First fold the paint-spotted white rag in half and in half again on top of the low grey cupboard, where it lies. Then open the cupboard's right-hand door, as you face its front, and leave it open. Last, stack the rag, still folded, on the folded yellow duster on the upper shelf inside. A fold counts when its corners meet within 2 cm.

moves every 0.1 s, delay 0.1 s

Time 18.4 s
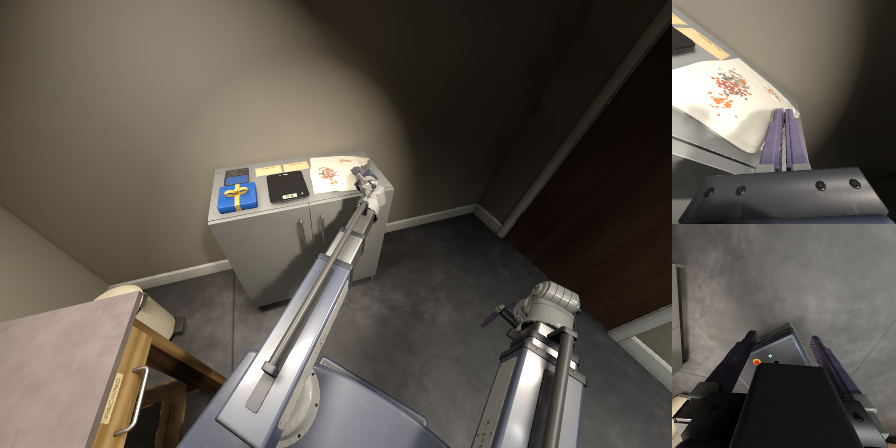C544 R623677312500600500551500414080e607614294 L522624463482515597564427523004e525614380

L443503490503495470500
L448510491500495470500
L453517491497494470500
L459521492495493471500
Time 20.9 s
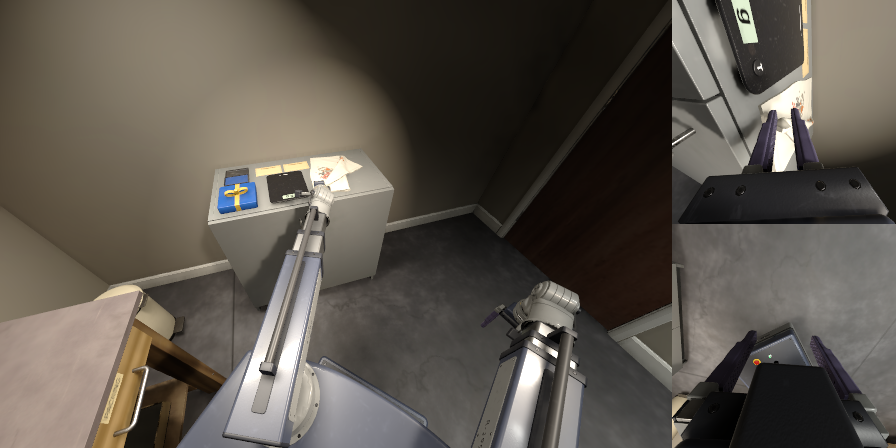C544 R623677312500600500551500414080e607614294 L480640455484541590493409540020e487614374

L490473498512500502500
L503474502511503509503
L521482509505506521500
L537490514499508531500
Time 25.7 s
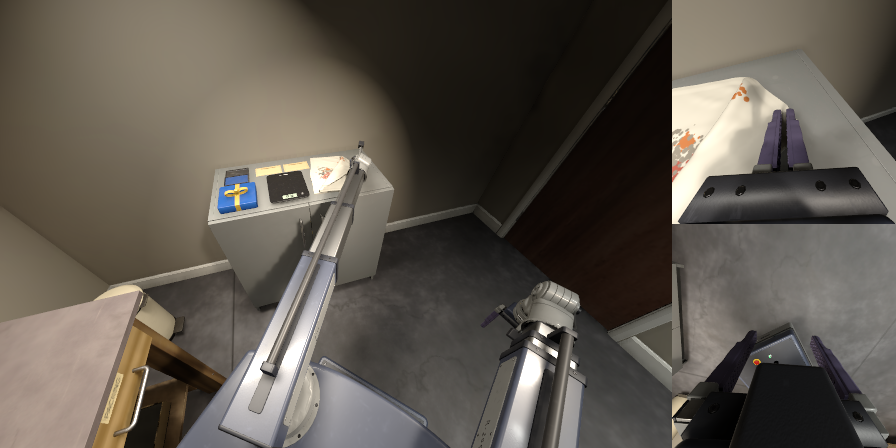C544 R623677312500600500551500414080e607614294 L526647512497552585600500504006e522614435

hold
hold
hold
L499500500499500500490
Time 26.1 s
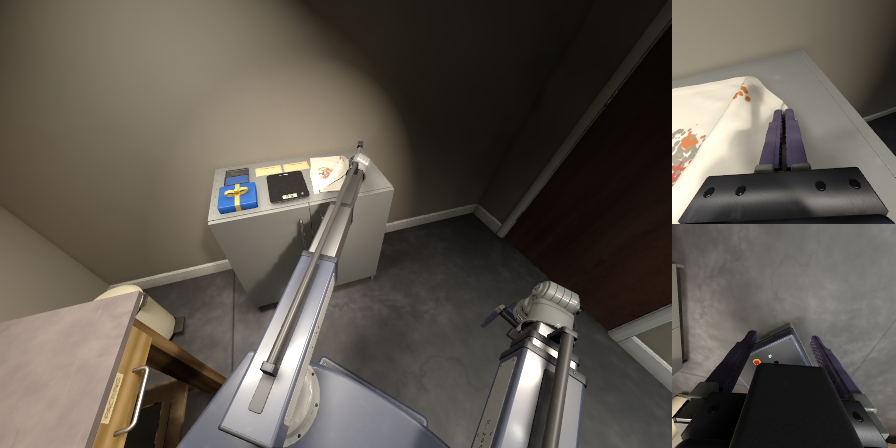C544 R623677312500600500551500414080e607614294 L525647512497552585600500504004e521614435

hold
hold
L498494500503497496500
L497487500507494491500
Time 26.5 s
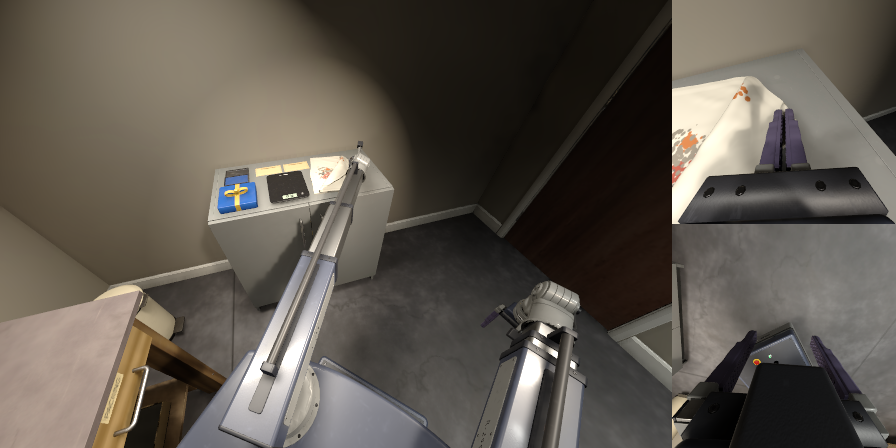C544 R623677312500600500551500414080e607614294 L525647512497553585600500504004e521614435

L495480500510492486500
L492475500513492482500
L487471502514492478500
L483470503514492475500
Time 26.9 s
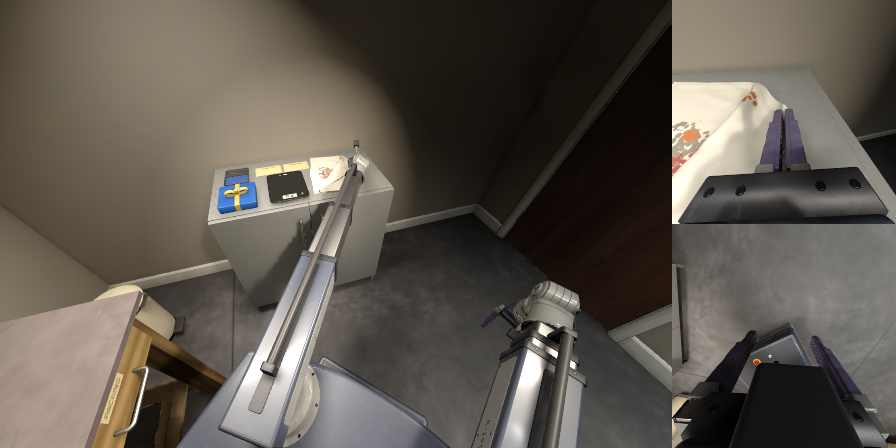C544 R623677312500600500551500414080e607614293 L523641512497542591597481512003e519614432

L479471504514493474500
L475473505512495473500
L470476507510497471500
L468480508508498471500
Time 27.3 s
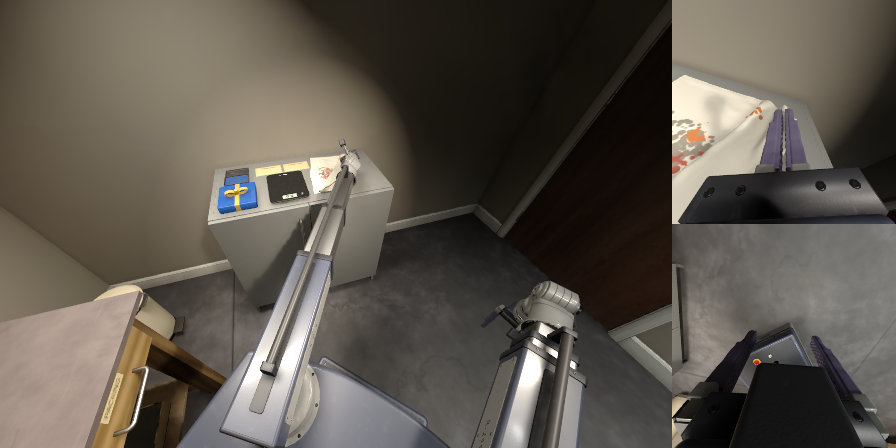C544 R623677312500600500551500414080e607614293 L515630514500525597583446514003e510614429

L470485508505499474500
L472490507503500477500
L474492507502501480500
L476495506500502482500
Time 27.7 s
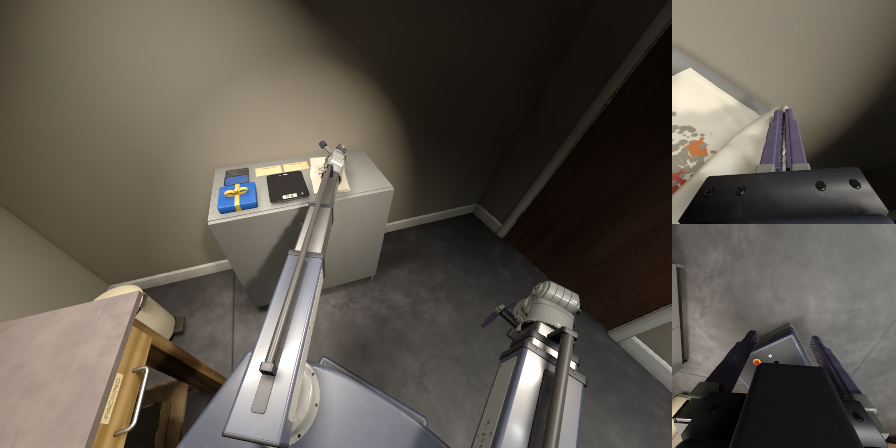C544 R623677312500600500551500414080e607614293 L503624517506516599557419510003e496614431

L477498506499502483500
L479500505498502483500
L477501506496502482500
L472505508494503477500
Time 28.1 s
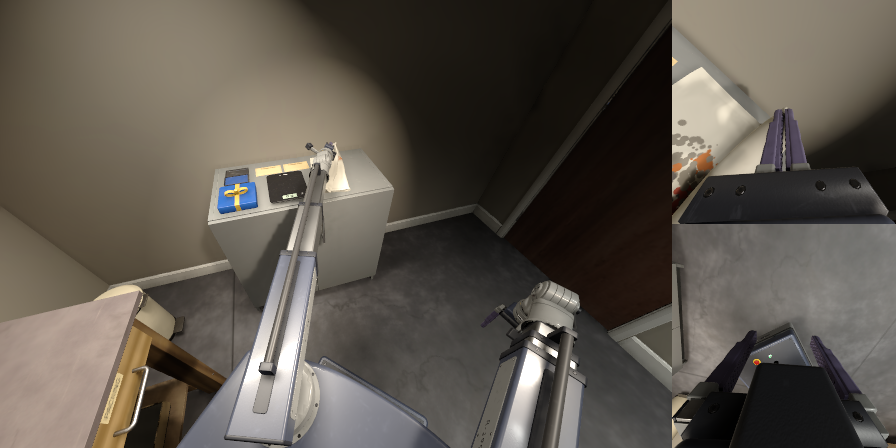C544 R623677312500600500551500414080e607614293 L494624520512515598536407510003e485614433

L467511510490505476500
L463519512487509483500
L465525511485513492500
L471530509484515500500
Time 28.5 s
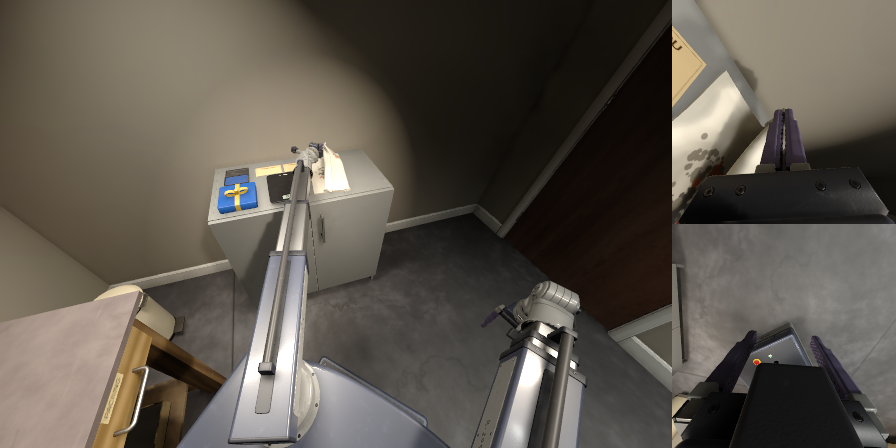C544 R623677312500600500551500414080e607614293 L481628524524522595510403520003e468614439

L480530506485515504500
L489527503487513505500
L495521501490510505500
L499511500
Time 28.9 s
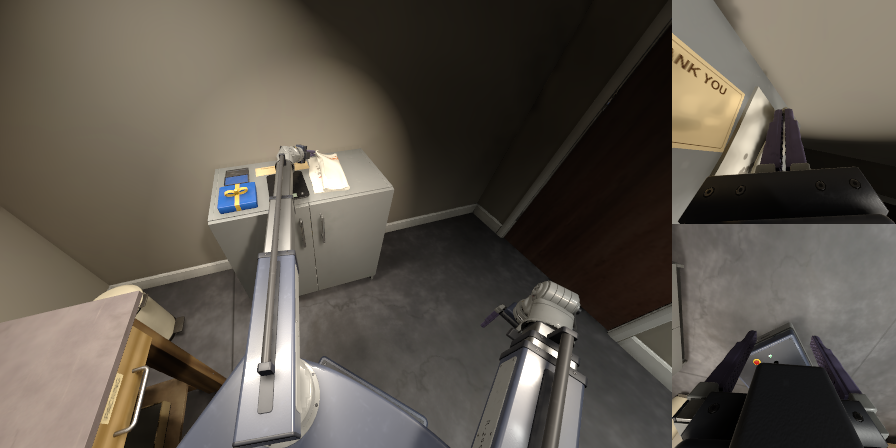C544 R624677312500600500551500414080e607614293 L472640526541540582518409536003e450614450

L500503500498502501500
hold
hold
L501499499
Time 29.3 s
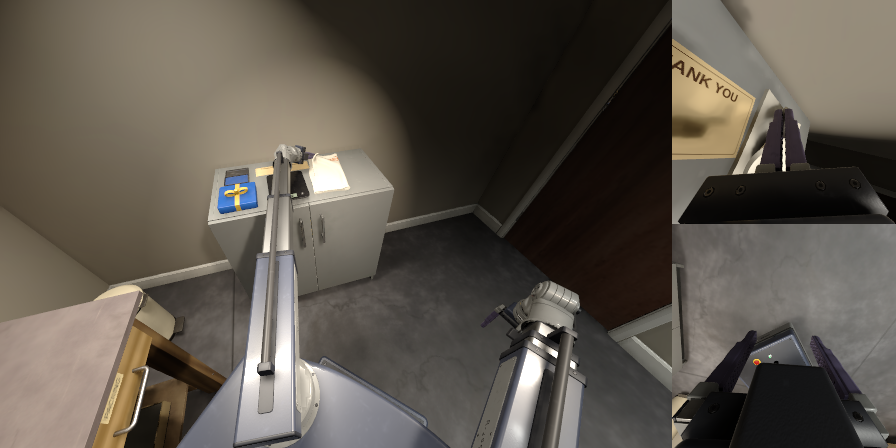C544 R623677312500600500551500414080e607614293 L471643527544545578522411540003e448614453

hold
hold
L501499499
hold
L501499499
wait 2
L500499500500500500517
L499499500
L499499501
L498499501
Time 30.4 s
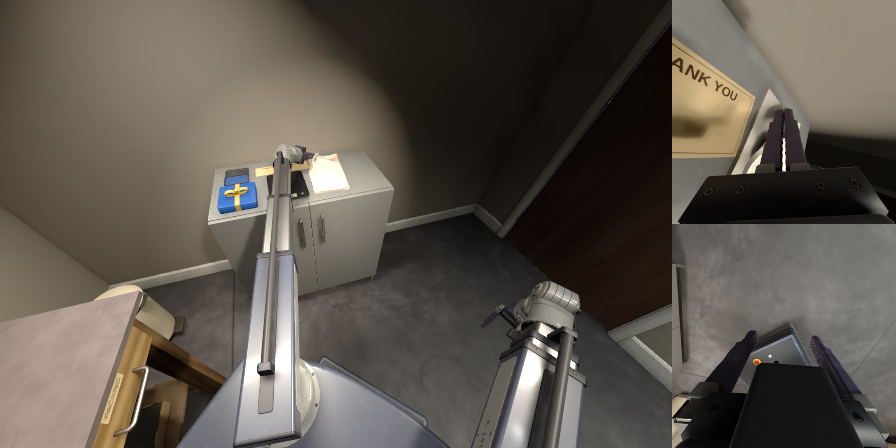C544 R624677312500600500551500414080e607614293 L472643527544546578522411540003e448614453

L498498501
L497497501501500500500
L494495504502500499500
L490493507503500499500
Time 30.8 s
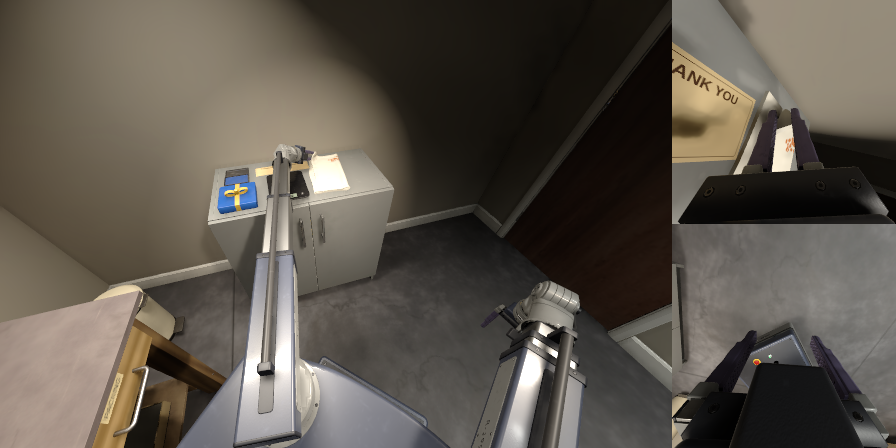C544 R624677312500600500551500414080e607614293 L471643527544545578522411539020e447614454

L488489508504500498500
L489483508507500496500
L491476506510500494500
L495472503512498496505
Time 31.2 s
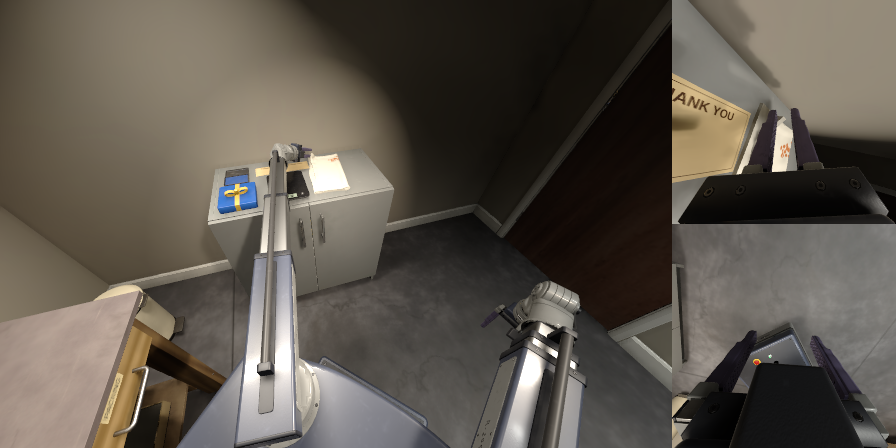C544 R624677312500600500551500414080e607614293 L467639530545539580519408534020e443614455

L506479492514492506500
L517487481514485518510
L522493476511484522500
L518495479508486520500
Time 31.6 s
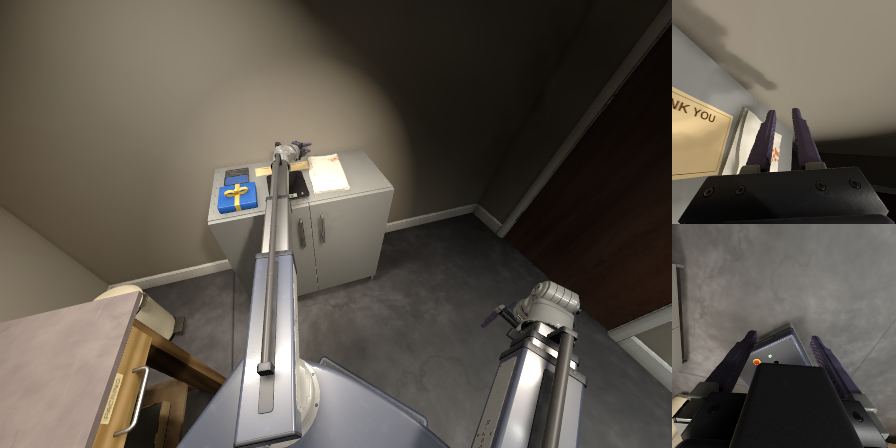C546 R623682308500600499551500414080e606619289 L468636522530527592528406519030e455619438

L515496483505487518505
L514496485504488516500
L513496487503490513500
L511498488501492511500
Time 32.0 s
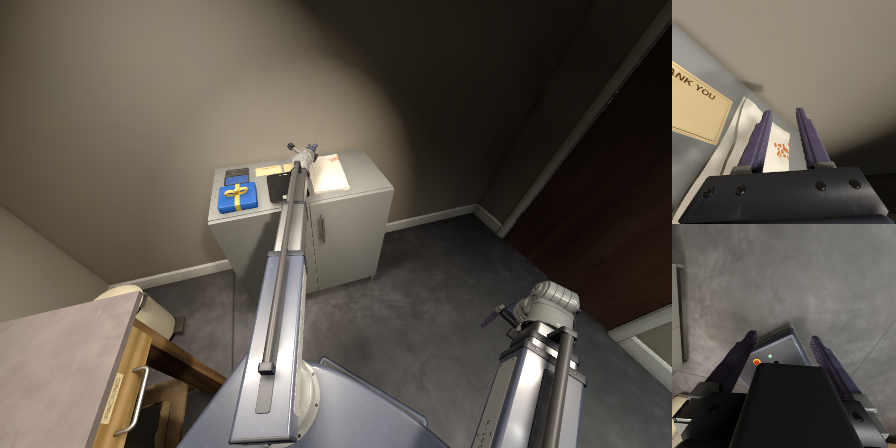C544 R624677312500600500551500414080e607614293 L475630520507525597546414519035e473614434

L510498489500493511500
L509498489500492511500
L511497488500491512505
L513498486499490514500
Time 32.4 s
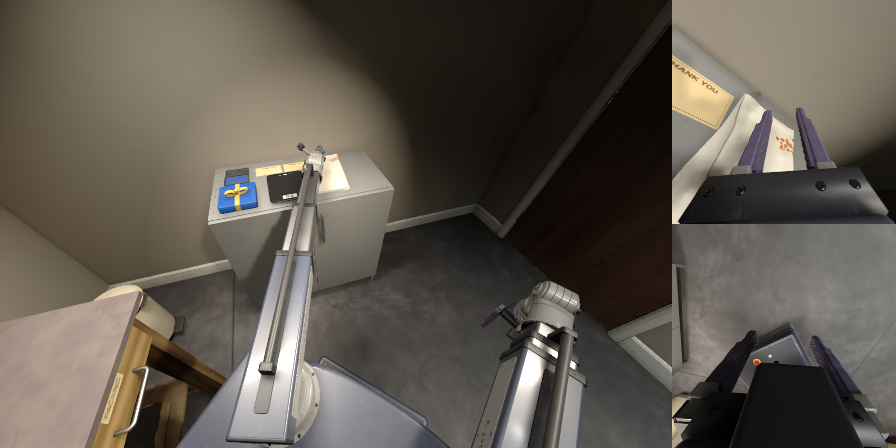C544 R624677312500600500551500414080e607614293 L480630516493525597557421524035e485614429

L515498484498488516500
L516497483497487517509
L521497478495485521500
L526497473492482525505
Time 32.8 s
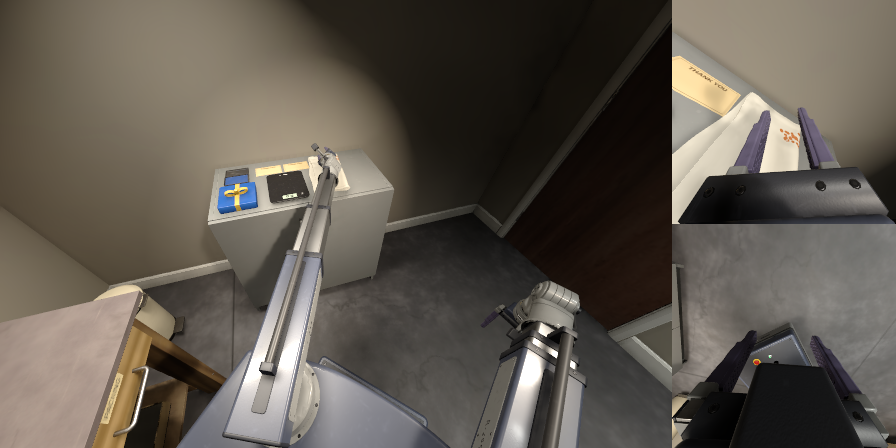C544 R624677312500600500551500414080e607614293 L485629510475524594567434534044e497614427

L531498469488479527500
L531499469485479526504
L530500470483480523500
L528500473483482519500
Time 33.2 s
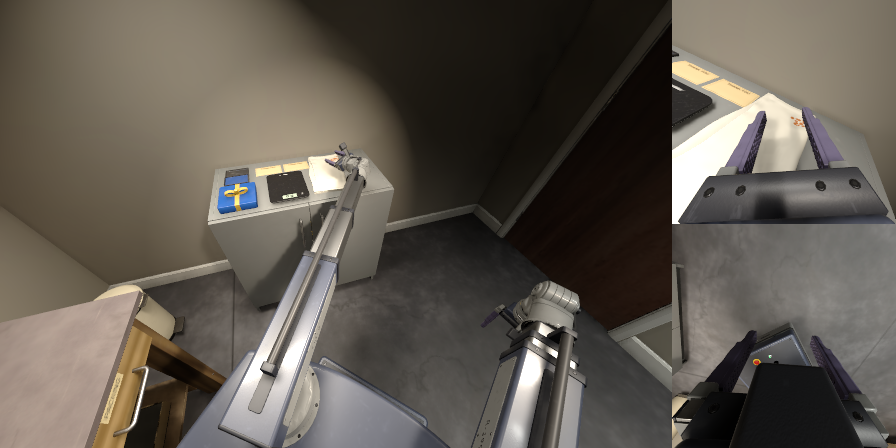C544 R623677312500600500551500414080e607614294 L497629499444523580572466561053e524614425

L523501477484484514500
L519502481486487511500
L512501488491492506500
L505500495496496503503
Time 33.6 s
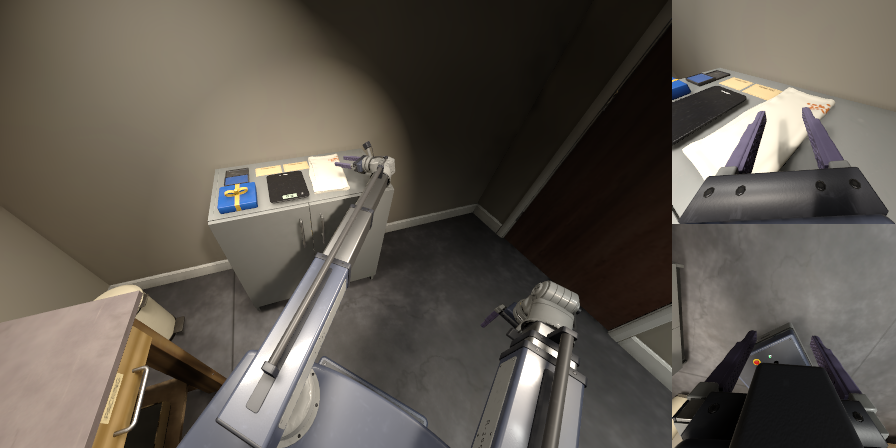C544 R623677312500600500551500414080e607614293 L507629489424524560561496579053e544614429

hold
hold
hold
L500499499
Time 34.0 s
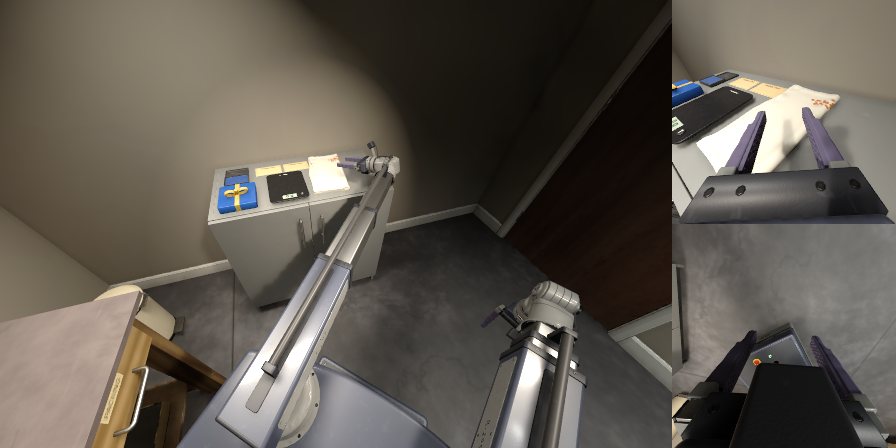C544 R623677312500600500551500414080e607614293 L508630488421524556558500581056e547614430

hold
hold
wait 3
L498499500
hold
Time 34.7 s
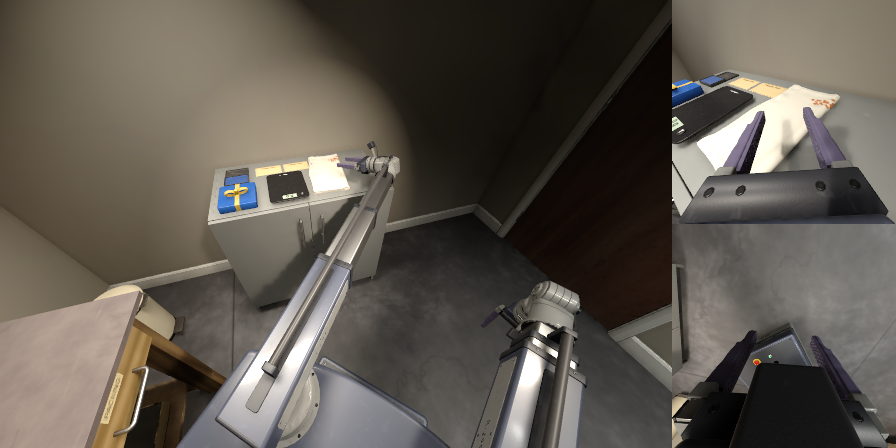C544 R623677312500600500551500414080e607614293 L508629488421524556558500581056e547614430

hold
L500499500
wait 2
L491500507
L482500514500499499500
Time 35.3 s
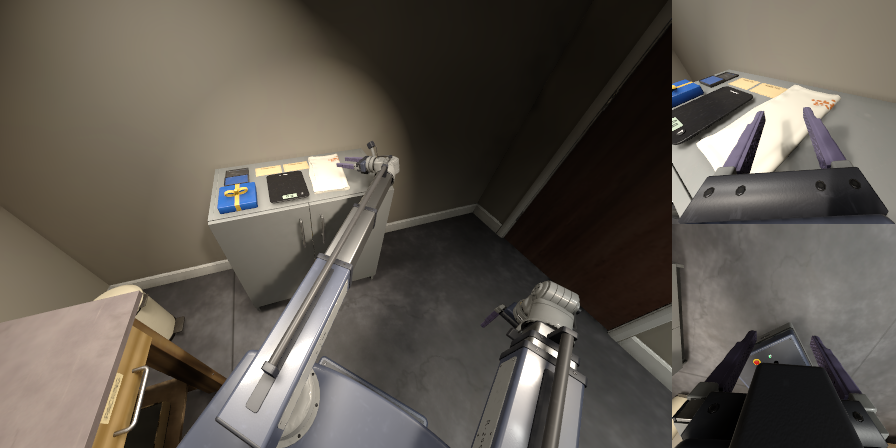C544 R623677312500600500551500414080e607614293 L508629488421524556558500581056e547614430

L472502522499498499500
L468504526498497498500
L465508529497497496500
L465512528497497494500
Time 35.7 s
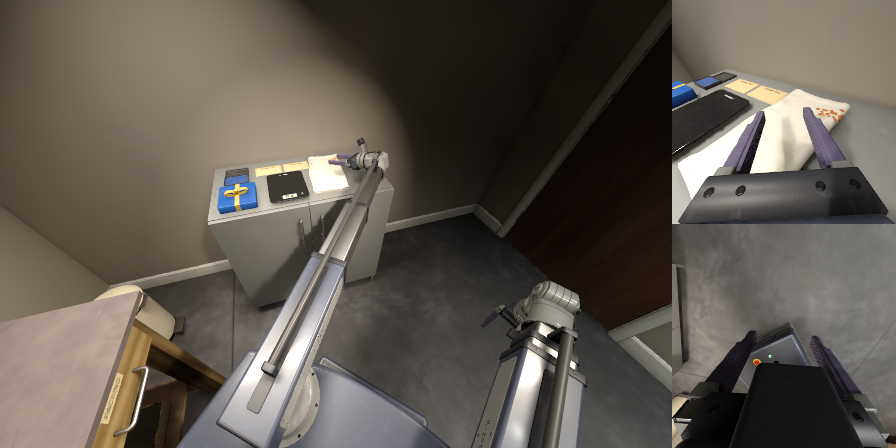C544 R623677312500600500551500414080e607614293 L494632499420528553555501584056e536614442

L469520524495498491500
L473526520493499489500
L483526512493499489500
L492522505494500490500
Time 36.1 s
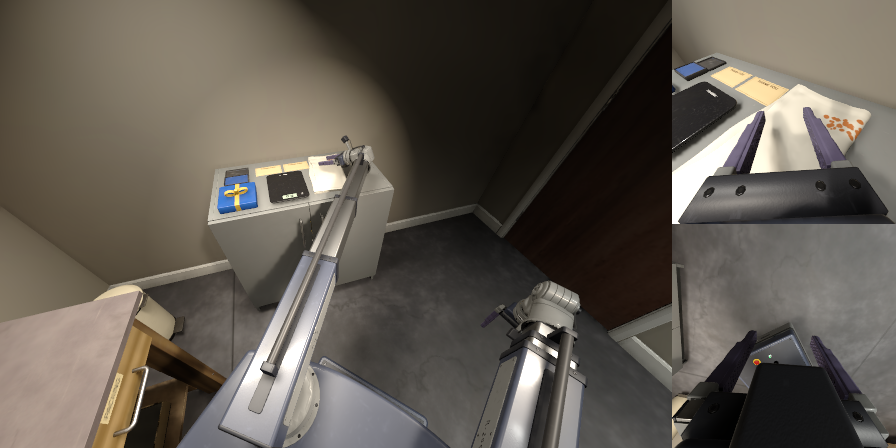C544 R623677312500600500551500414080e607614293 L484641507423543548553500585056e525614453

L498515501495500493500
L499509500497500495500
L500505500498500497500
L500503499499500498497
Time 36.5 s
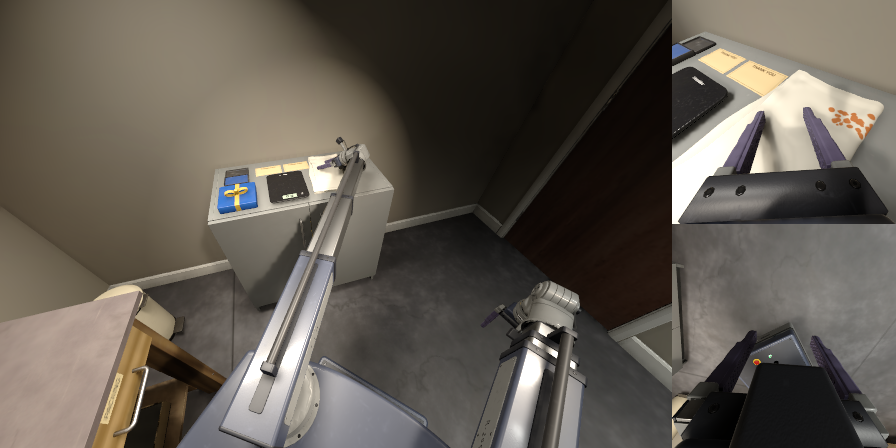C544 R623677312500600500551500414080e607614293 L483646508427550546553500585056e523614455

hold
hold
hold
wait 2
L503500501500502500500
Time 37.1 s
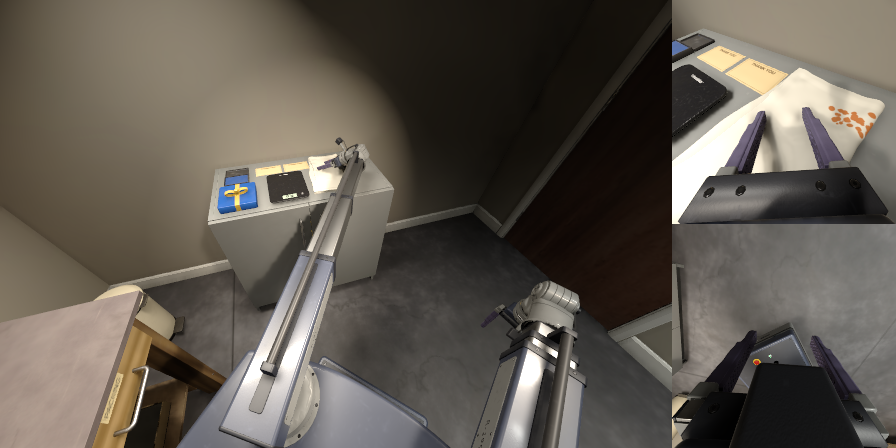C544 R623677312500600500551500414080e607614294 L483646508427551545553500585053e522614455

L507500502500505500503
L512500502500509500500
L516500503500512499500
L519500503500514499500
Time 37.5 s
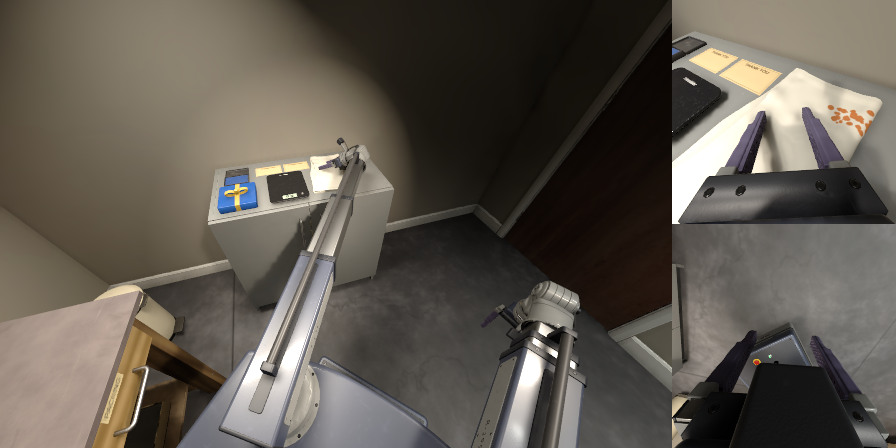C544 R623677312500600500551500414080e607614294 L486646509431551551560500580053e523614453

L521500502500515500500
L522500501500516500497
L523500500500516499500
L522500499500516499496
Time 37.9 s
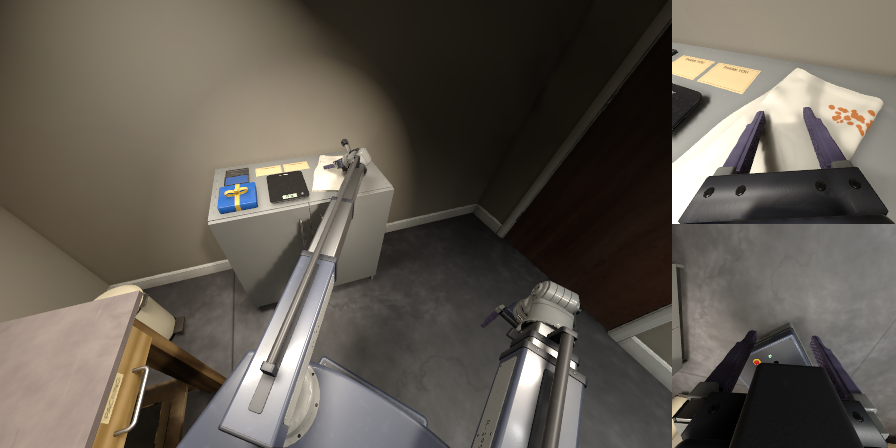C544 R623677312500600500551500414080e607614294 L494646509443551564575500566056e523614446

L522500497500516500509
L522500496500516500500
L522500495500516500500
L521500494500516499500
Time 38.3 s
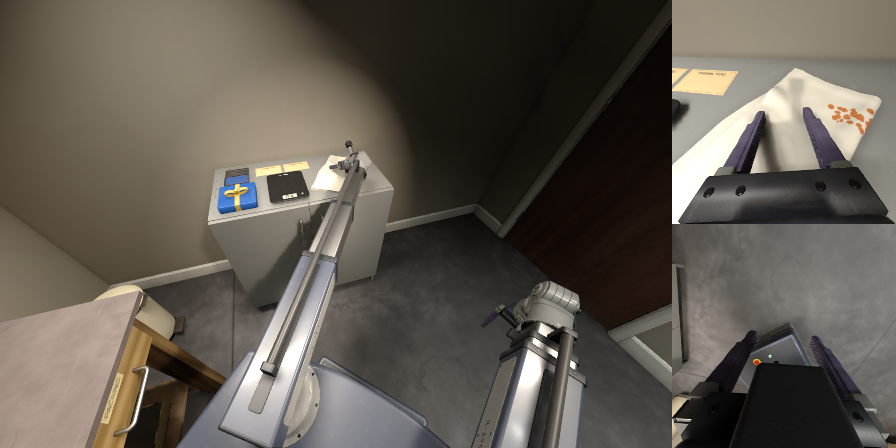C544 R623677312500600500551500414080e607614294 L502646509458551575587500549055e522614439

L520500492500516499500
L519500491500516500500
L519500490500517500500
L519500489500516500500
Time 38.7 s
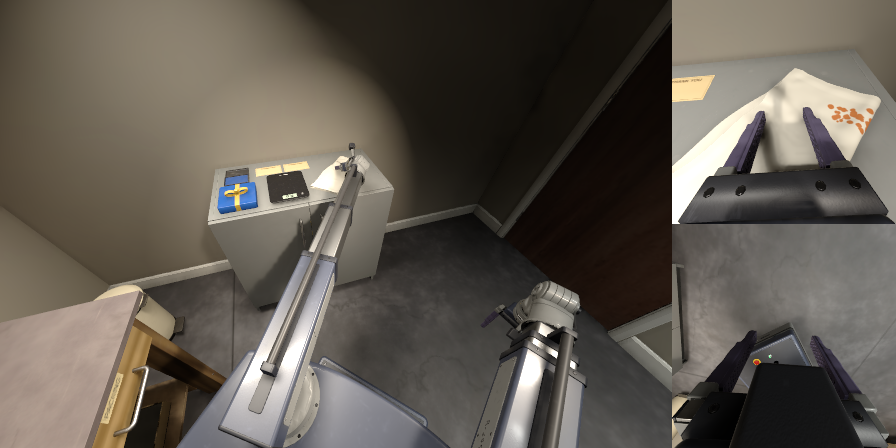C544 R623677312500600500551500414080e607614294 L511646505477551583596500526055e519614429

L518500488500516500500
L518500487500516500500
L516500486500516500500
L514500486500514500500
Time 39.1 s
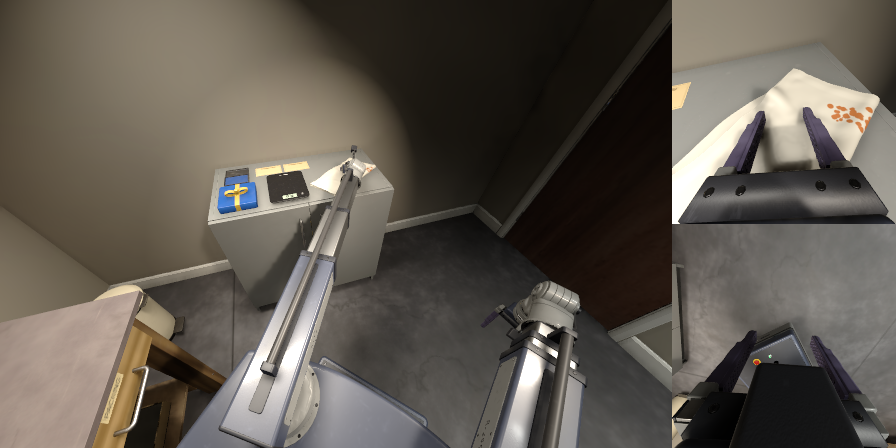C544 R623677312500600500551500414080e607614294 L518646500495551586600501505055e514614422

L511500488500512500500
L509500491500509499500
L506500493499507500500
L504500496500504500500
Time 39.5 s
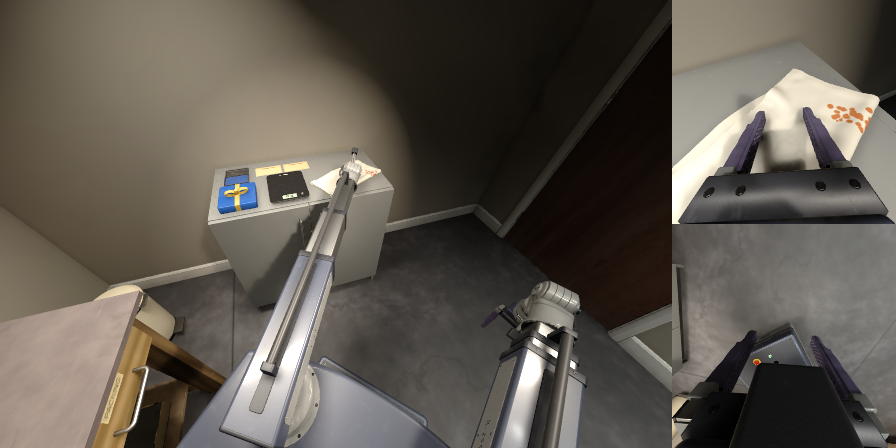C544 R623677312500600500551500414080e607614294 L521646496507551586600500492055e511614419

hold
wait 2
L500497500501500500500
L500493500503500500500
L500486500507500499500
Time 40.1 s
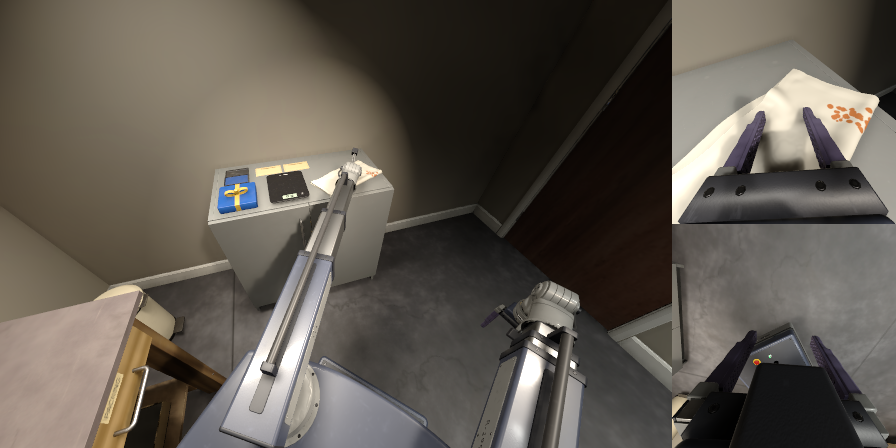C544 R623677312500600500551500414080e607614294 L522646496508550586600500491055e511614418

L501479498510499499494
L506473488513495499495
L513470478514491500500
L518468472515488500500
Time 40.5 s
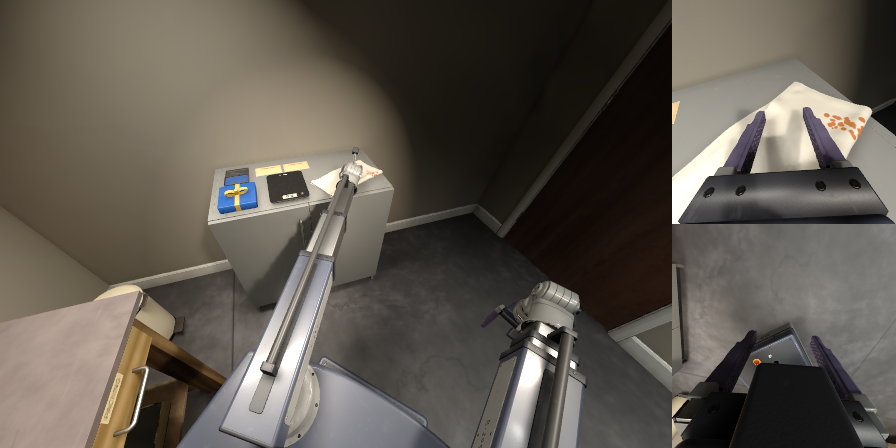C544 R623677312500600500551500414080e607614293 L523639495506540592600500493055e513614413

L524472465513485500495
L530477455510481500488
L534485447507478501500
L536491445504478501486
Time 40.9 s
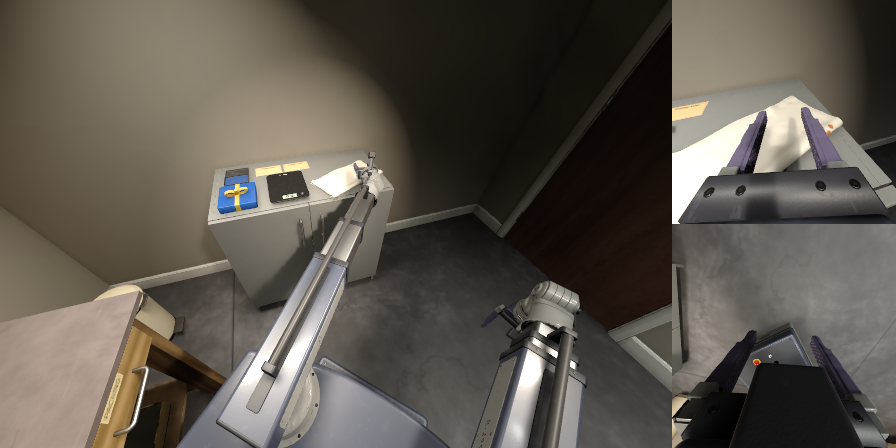C544 R623677312500600500551500414080e607614294 L534628478483523596599500517045e537614393

L532496452501481500500
L523499463500486500500
L512500479500491500500
hold
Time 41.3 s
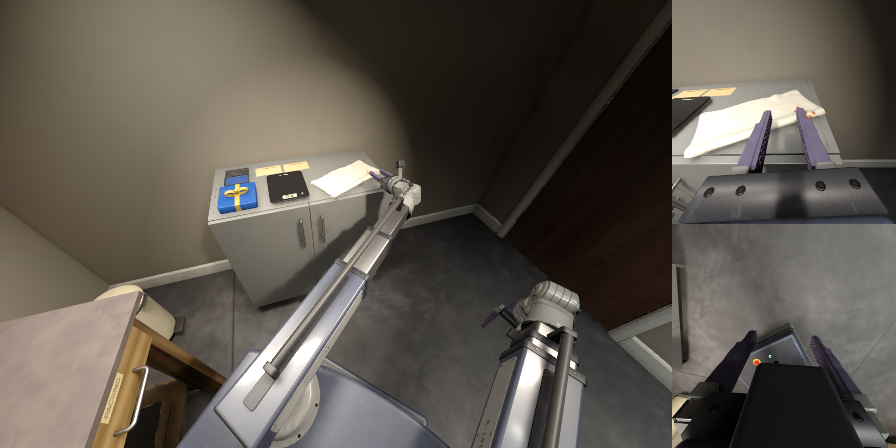C544 R623677312500600500551500414080e607614294 L546627460461520590592500539036e556614383

hold
hold
L500499500
R500501500 L500501499
R500506500e500507500 L500506499e500507500
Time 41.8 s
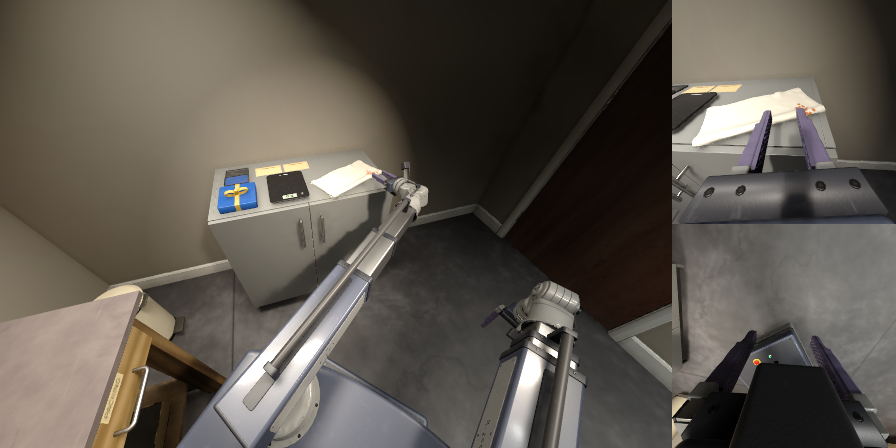C544 R623677312500600500551500414080e607614294 L546627459460520589591500541036e557614383

R500513500e500514500 L500514500e500514500
R499518500e500519500 L500518500e500519500
R499516500e500517500 L500516500e500517500
R500509500e500510500 L499509500e499510500
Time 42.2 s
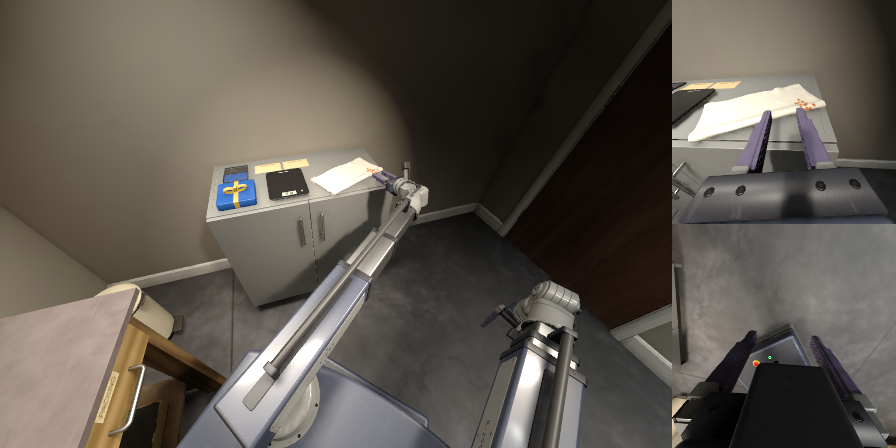C545 R621685308500600500551500414080e605622290 L544635455459520589591500541036e555622379

hold
hold
hold
hold
L498499513500498500500
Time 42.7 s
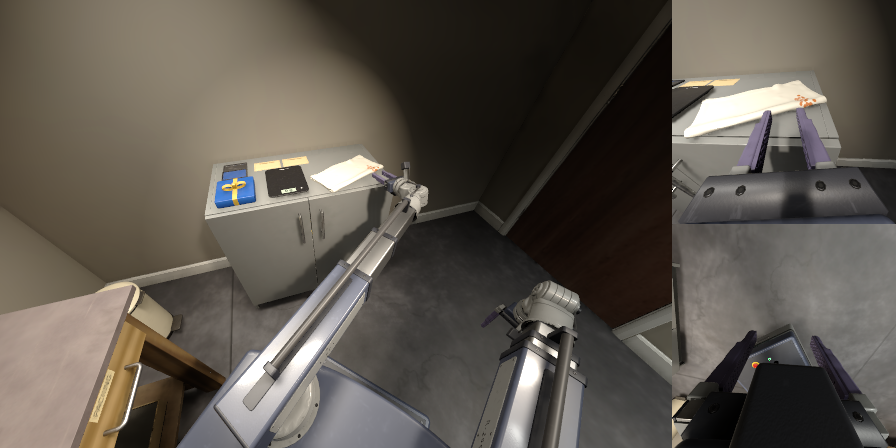C545 R615681307500600500549500413080e598619289 L540631456461520590592500540036e549619380

L496499528500496500500
L494500543500494500500
L493500549500493500500
L493500554499492499500
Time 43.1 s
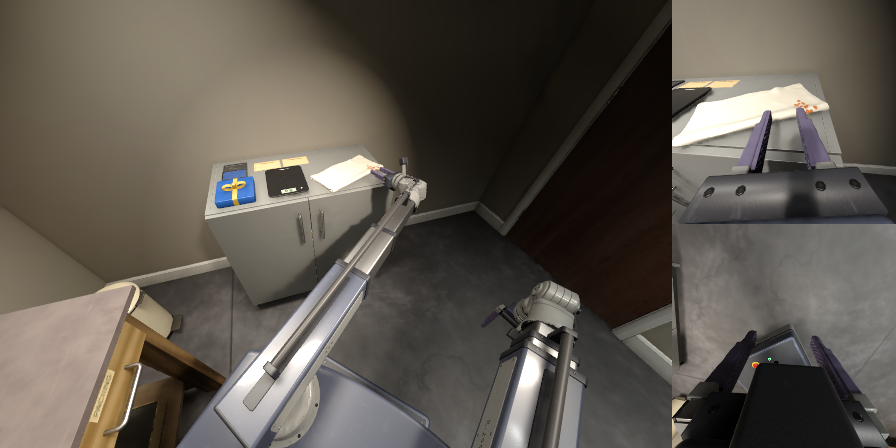C545 R615681307500600500549500413080e598619289 L538632466457520588590500544036e551619390

L491501557499491499503
L491503557498492499500
L490504555498492499500
L490507549497493497500
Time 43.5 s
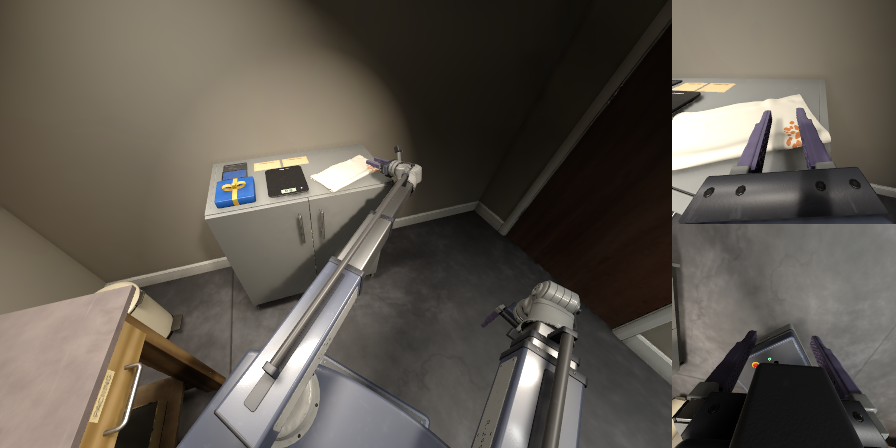C545 R615681307500600500549500413080e598619289 L535633488447522582584500554036e555619416

L490512541495495496500
L492518524492498494500
L494522512491499493500
L498518503493500494500
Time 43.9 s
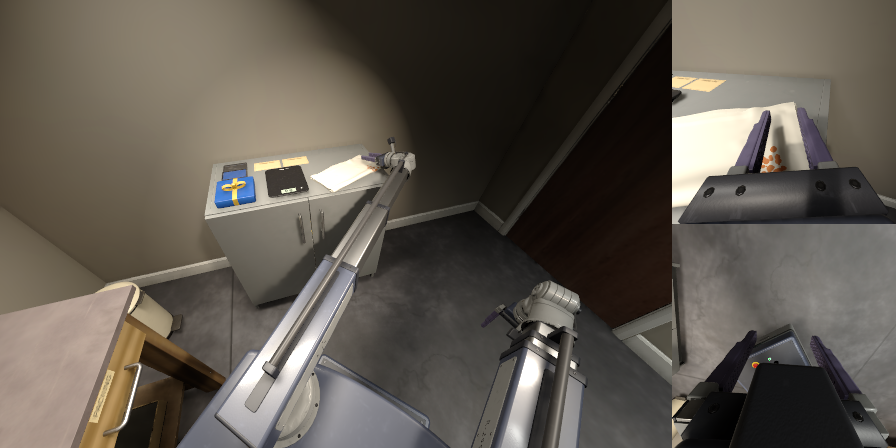C545 R615681307500600500549500413080e598619289 L532638505442530576580500561039e556619435

L500511500495500496500
L500505499
L499502500498500499497
hold
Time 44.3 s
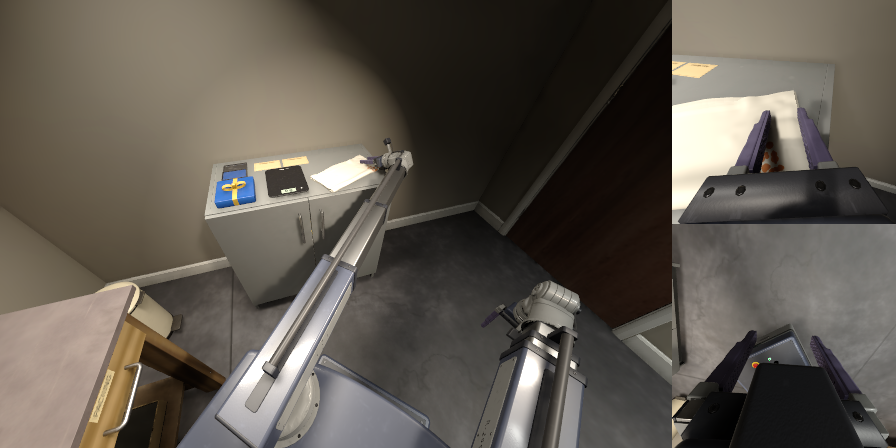C545 R615681307500600500549500413080e598619289 L531643506444539573579500561039e554619438

hold
L500500500500500499496
L500500500500500499509
hold
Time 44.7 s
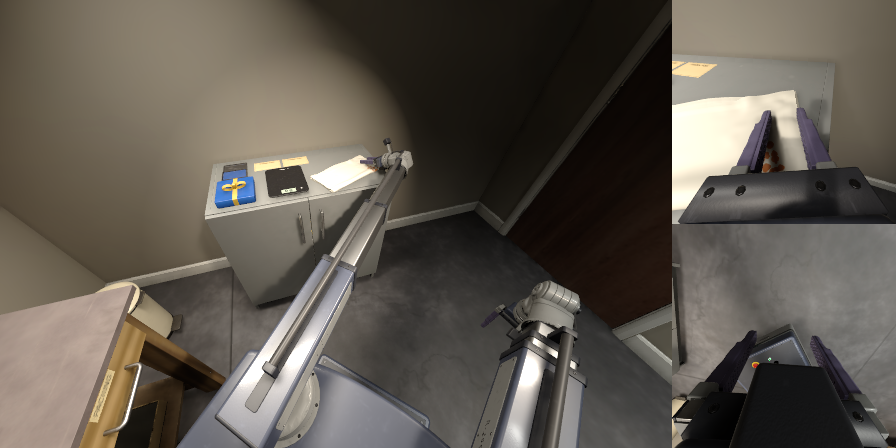C545 R615681307500600500549500413080e598619289 L531643506444540573580500561035e554619438

hold
L498500499499500500492
L497500497
L495500497
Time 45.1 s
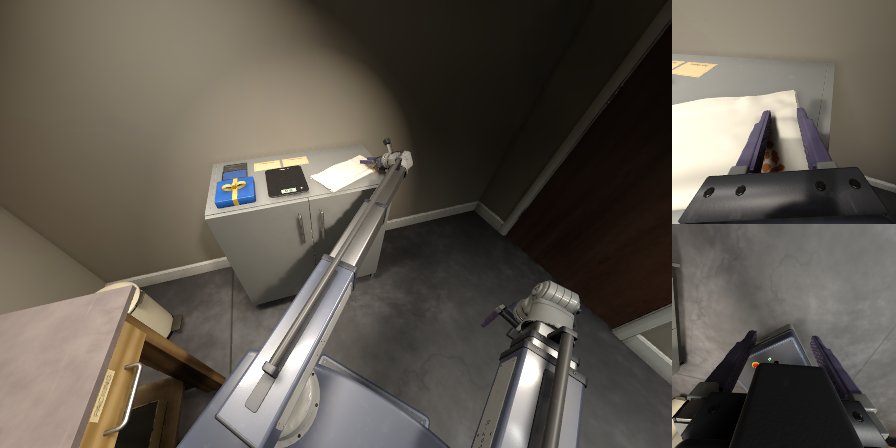C545 R615681307500600500549500413080e598619289 L531643506444540573580500561037e554619438

L495500497500500499500
L495500497
L495500496
L495500496
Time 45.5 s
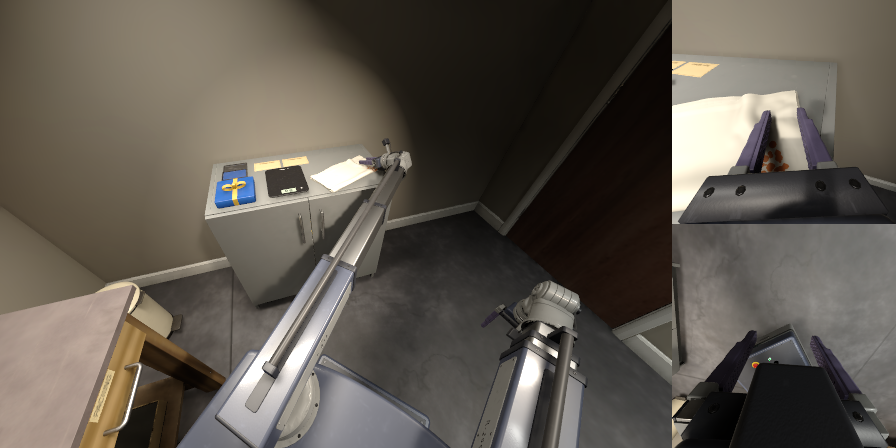C545 R615681307500600500549500413080e598619289 L529643505445540573580500560038e552619436

L495500497
L497500498499500499492
L498500499499500499492
L499500500499500500492
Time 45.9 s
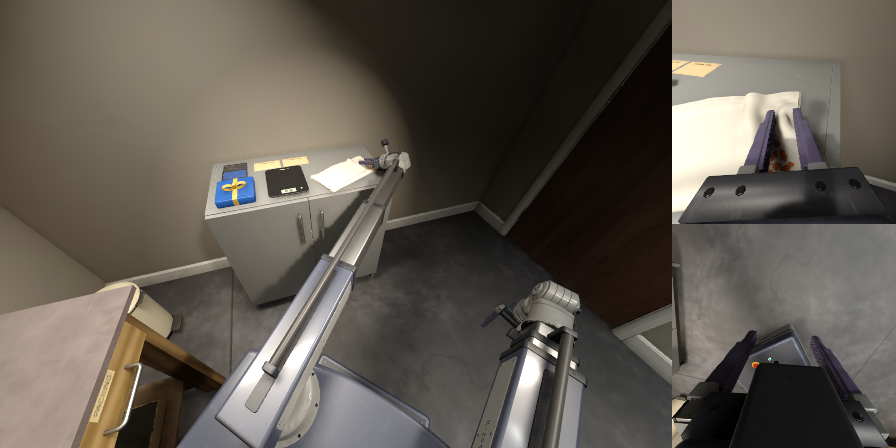C545 R615681307500600500549500413080e598619289 L528644504445540573580500560022e551619436

L499500500500500500492
L500500500500500499492
hold
L500500500499500499495
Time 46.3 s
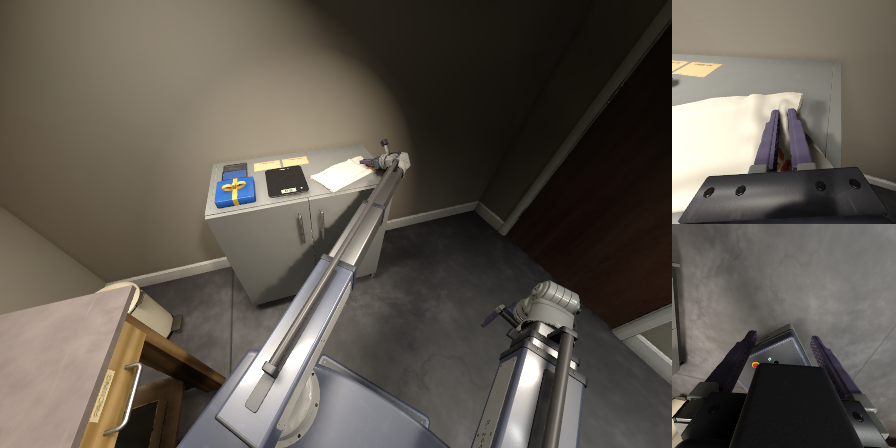C545 R615681307500600500549500413080e598619289 L528643504445540573580500560011e551619435

hold
hold
L500495500505498497500
L499489499511497494496
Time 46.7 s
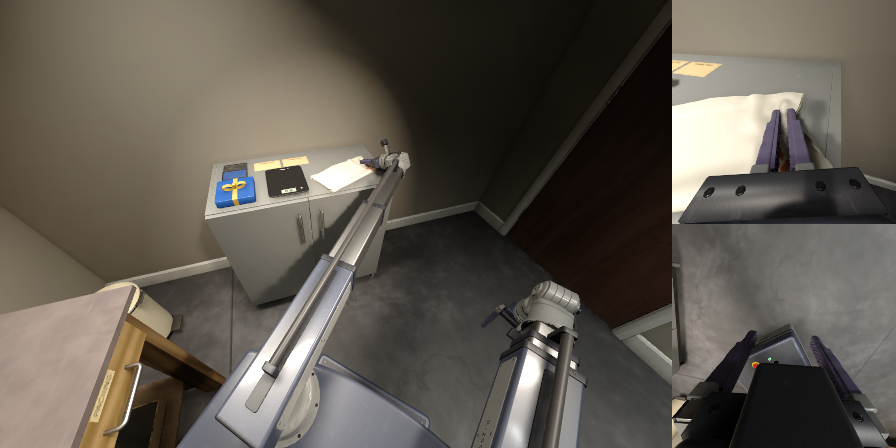C545 R615681308500600500549500413080e598619289 L528643504445539573580500560009e551619435

L498482497517496491500
L495476495521495489497
L493474493524495487497
L491473492525496485500
